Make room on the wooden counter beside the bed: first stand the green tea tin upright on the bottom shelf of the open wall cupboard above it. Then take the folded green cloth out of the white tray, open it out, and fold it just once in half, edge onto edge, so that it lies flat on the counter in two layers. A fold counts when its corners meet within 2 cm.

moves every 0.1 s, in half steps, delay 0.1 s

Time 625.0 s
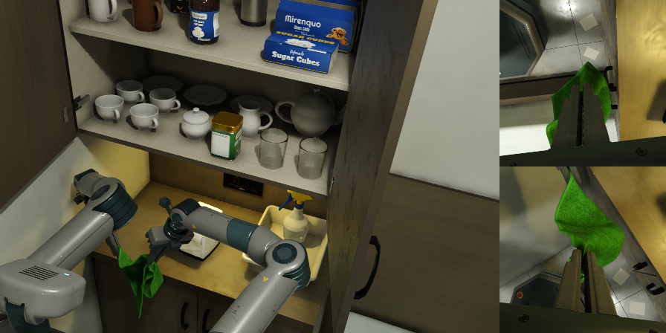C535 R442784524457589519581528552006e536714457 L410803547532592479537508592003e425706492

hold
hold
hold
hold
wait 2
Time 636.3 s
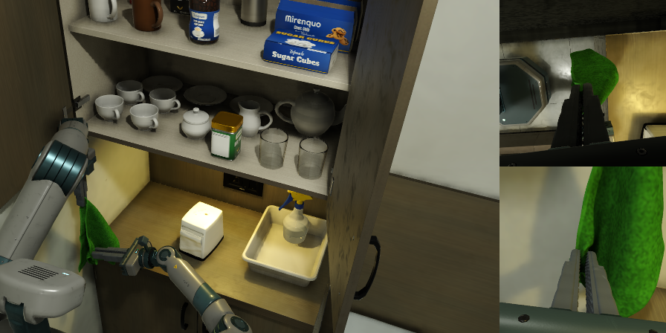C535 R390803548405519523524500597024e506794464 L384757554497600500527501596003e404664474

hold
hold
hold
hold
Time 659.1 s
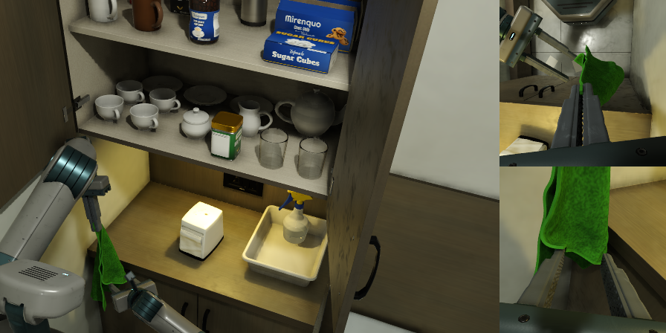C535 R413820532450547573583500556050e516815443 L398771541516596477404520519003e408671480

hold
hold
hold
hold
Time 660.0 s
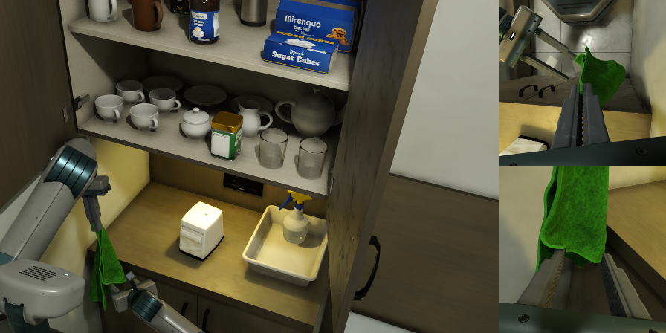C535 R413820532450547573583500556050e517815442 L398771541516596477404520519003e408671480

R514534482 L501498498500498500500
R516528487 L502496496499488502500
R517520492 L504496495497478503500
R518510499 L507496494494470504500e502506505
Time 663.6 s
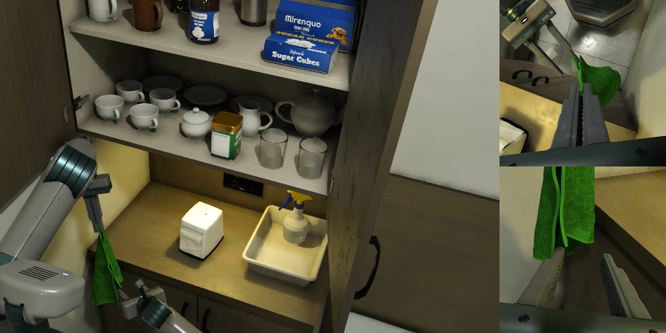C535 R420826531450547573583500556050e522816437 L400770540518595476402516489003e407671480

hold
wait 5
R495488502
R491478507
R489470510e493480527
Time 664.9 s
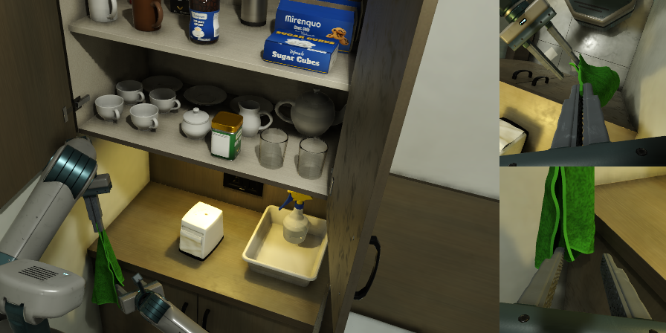C535 R418821533450547573583500556050e520813441 L400770540518595476402516489003e407671480

hold
R497494501
R498496499
R498496499500500500496
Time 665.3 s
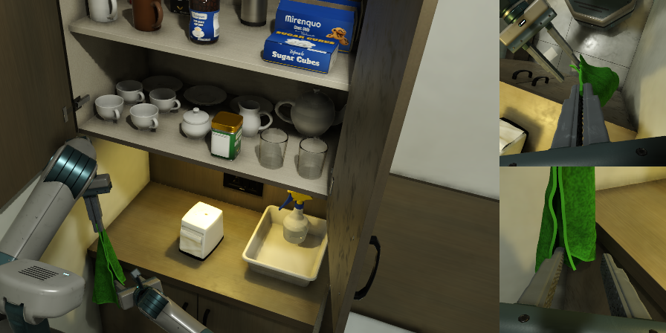C535 R417819534450547573583500556050e519812443 L400770540518595476402516489003e407671480

hold
R499498497500500500496
hold
R499498497500500500496
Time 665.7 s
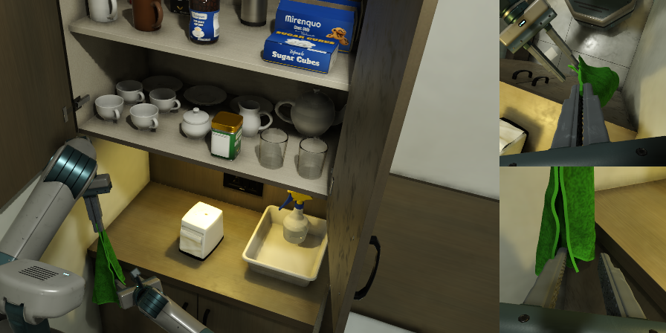C535 R417819535450547573583500556043e519812443 L400770540518595476402516489003e407671480

hold
R501498498500500500496
hold
R501498498500500500496
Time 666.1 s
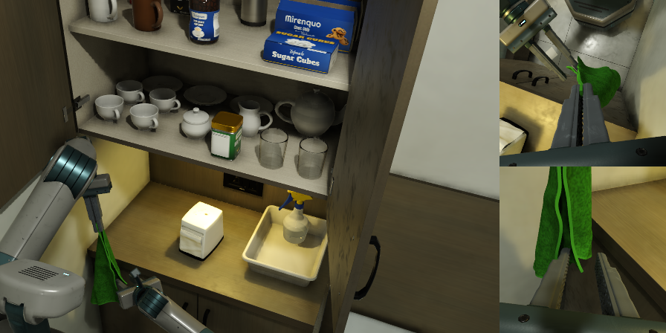C535 R417819534450547573583500556035e519812443 L400770540518595476402516489003e407671480

hold
R499498497500500500496
hold
R499498497501500498496
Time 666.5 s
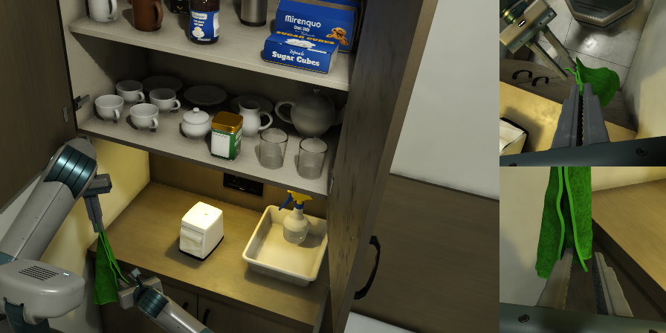C535 R417819534450547573583500556027e519812443 L400770540518595476402516489003e407671480

hold
R499498497500500500496
R499498497500500500500
R499498497500500500496
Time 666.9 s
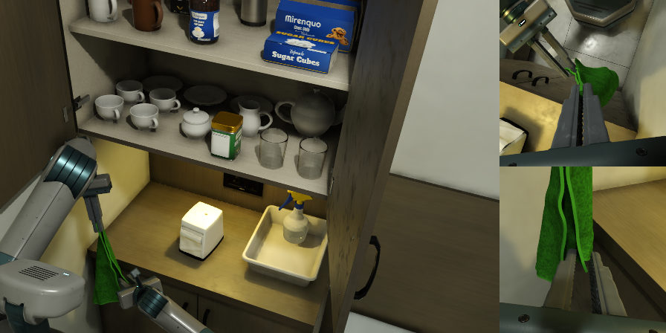C535 R417819534450547573583500556019e519812443 L400770540518595476402516489003e407671480

hold
R498498499500500500496
hold
R500498500500500500497
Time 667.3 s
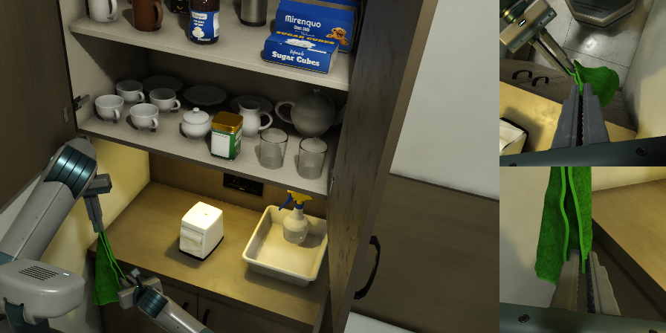C535 R417819534450547573583500556011e519812443 L400770540518595476402516489003e407671480

R501498498
R501498498500500500497
hold
hold
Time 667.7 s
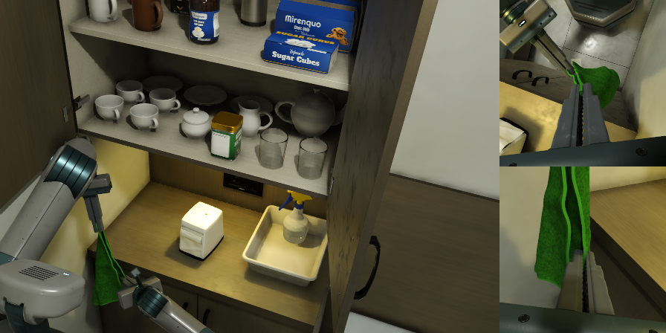C535 R417819535450547573583500556003e519812443 L400770540518595476402516489003e407671480

hold
hold
R499498497500500500505
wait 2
R505492498501500492500 L499504502505514498500e508512508
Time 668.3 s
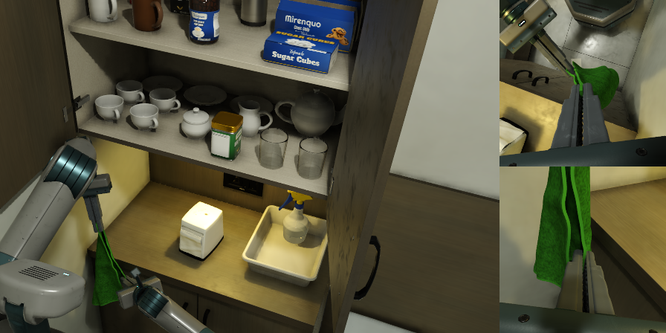C535 R417819534450548573583500556003e519812443 L400770540518595476402516489003e407671480

R510484498504498486500 L498512506509530495500
R516478498505498478500 L498520510512542492500e510518511
R519474497504496476500 L500522511515546491500e505516513
R519474497504496476500 L499522513516548489500e508516512
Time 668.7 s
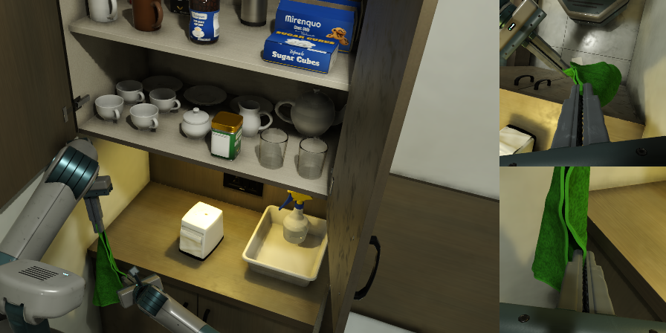C535 R419817534454550573582492557003e520808446 L400773542517596478402519507003e409673481

R520474498504498476500 L500522511517550490500e510518511
R519474497504498476500 L497522512517550492500e508518512
R519472497505498474500 L497524512517550492500e510518513
R518474499503496473500 L494522513514550493500e504516515
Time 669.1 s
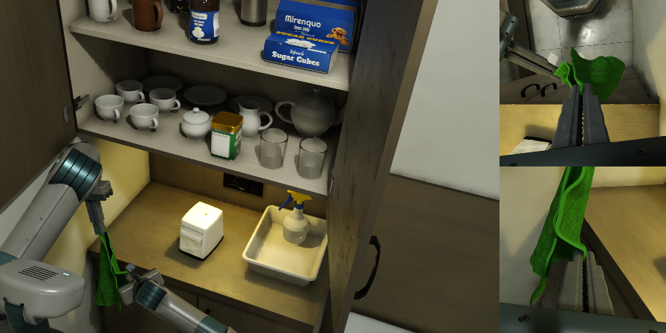C535 R422813534460554574579481558003e522802450 L400777544516597481408522534003e410674481

R518474499503496473500 L494522513514550493500e507518514
R517476501502496475500 L494522515515550496500
R515476500502496475500 L494522515515552496500e508520512
R514476502501496477500 L491520516515552496500e505518513
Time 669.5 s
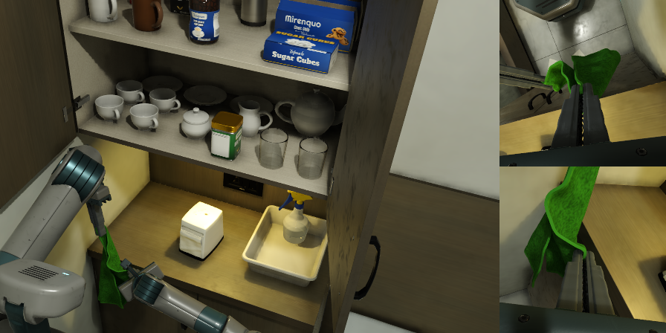C535 R424809535466558574575469559003e522795455 L399780546515598485421521558003e411676483

R514476502500496476500 L491518516514552497500e508520512
R514476502500496476500 L488518519516550498500e505516513
R514476504498494475500 L488518519515550500500e508518512
R515476505498494473500 L486520518515550500500e506516511
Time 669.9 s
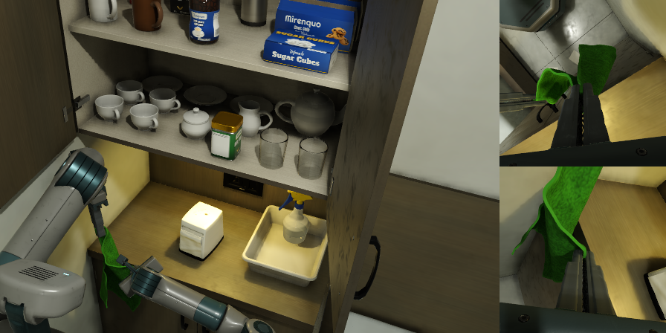C535 R427806535472562573569460561003e522788459 L397784549513598488440517578003e412678484

R514476504498494475500 L484520517514550502500e509520510
R513474506498494475500 L481520518514550504500
R512474507498494475500 L479518519515550505500
R512474507498494475500 L478516521515550506500
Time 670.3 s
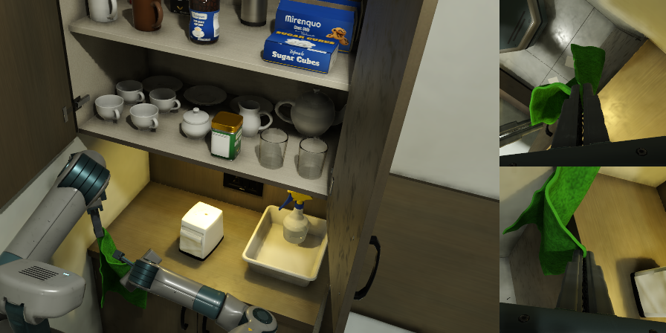C535 R429803536478566571561452563003e521780464 L395787552509599493463510592003e413680485

R513476506498494475500 L473516521514550508500e503516512
R513476506498496475500 L471516522513550510500e512524512
R513476506498494475500 L468516523512550512500
R513476506495494476500 L466514524513548514500
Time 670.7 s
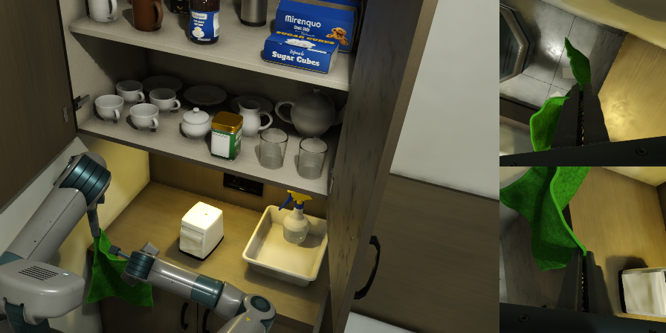C535 R431799538485570570553446566003e520772467 L391790556503600498488502599003e414682486

R513476506495494476500 L460514526512548518500
R513478506495494476500 L456512527511548520500
R512476507498496475500 L453512528510548522500
R512478507496494474500 L453512528512546523500
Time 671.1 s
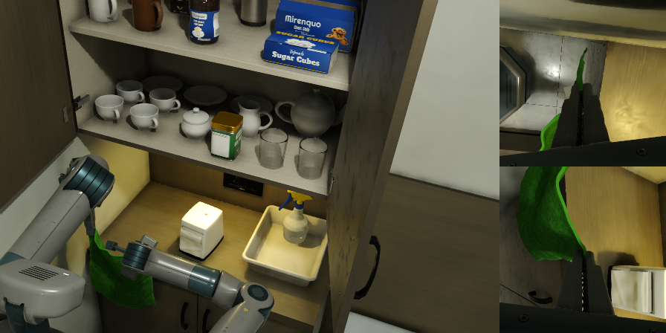C535 R433796539491573568543441568003e518765471 L385792560494600504514497599003e415684487

R512476507497494477500 L454512526512544523500
R509482504497496481500 L465508520508532517500
hold
R503494499
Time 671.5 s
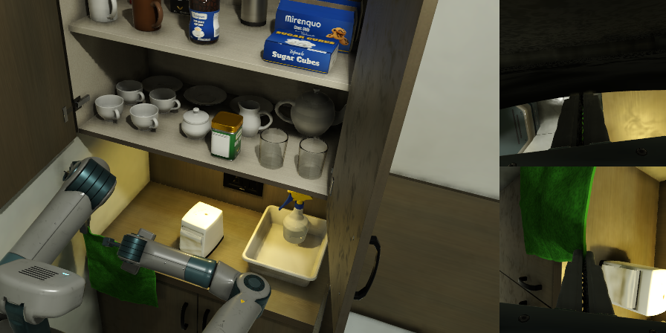C535 R434793540498575567535438570003e516759473 L379794564486598511533494594003e415685487

hold
L499498497502502501500
hold
hold
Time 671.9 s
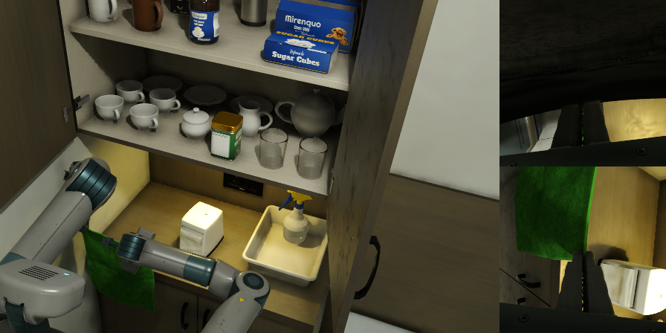C535 R435793540498575567535438570003e515759473 L379794564486598511534494594003e415685487

hold
hold
hold
hold
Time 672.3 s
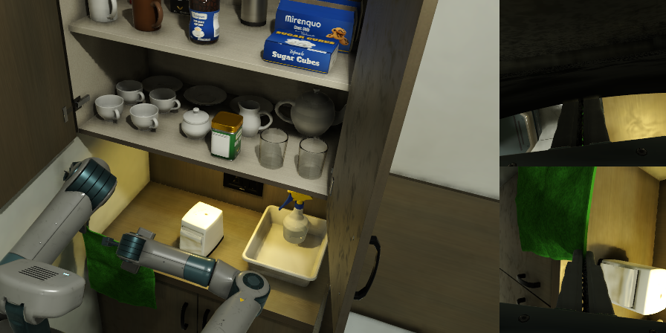C535 R435793540498575567535438570003e515759473 L379794564486598512534494594003e416685487

hold
hold
hold
hold
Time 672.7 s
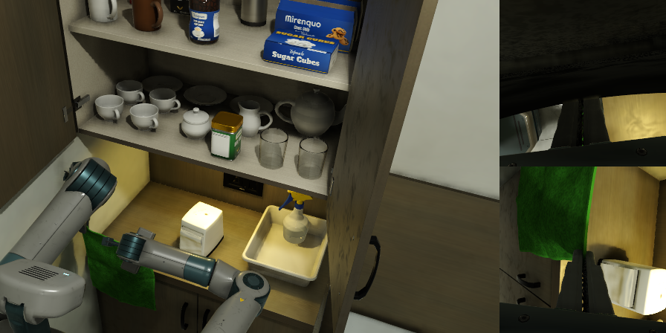C535 R435793540498575567535438570003e515759473 L379794564486598512534494594003e416685487

hold
hold
hold
hold
